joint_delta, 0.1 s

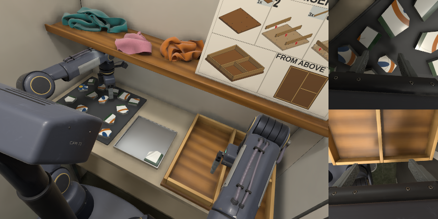R joints 1 -14 -2 86 -21 105 -9, 279 -362 173, 0 0 -100, 0 -100 0, 110. L joints 11 31 22 64 -31 90 -33, 537 280 45, -1 0 -100, -67 -74 1, 63. Torso joints 305. Base. Camera -87 -225 717, 68 21 -70, 41 -91 12

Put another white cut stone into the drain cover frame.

L521547493400481531393500
